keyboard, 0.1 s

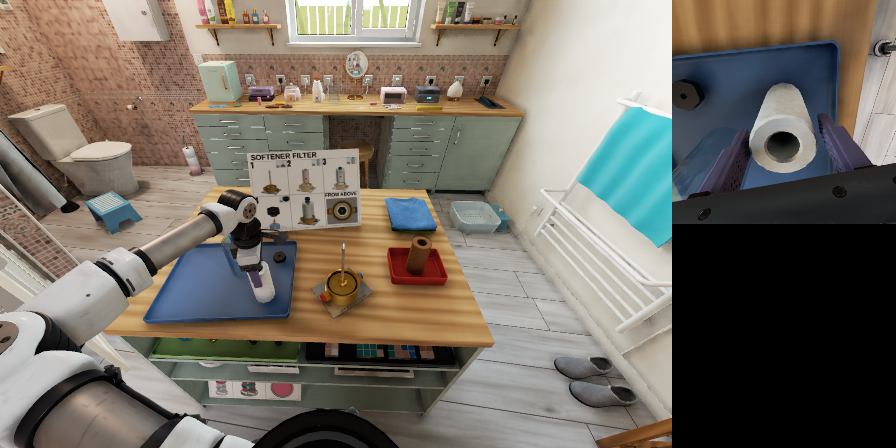R -214 542 439, 0 100 0, 18 0 -98, 67. Base. Head -6 40. Camera 655, 0 64 77, 100 0 0

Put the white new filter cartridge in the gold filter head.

> x20
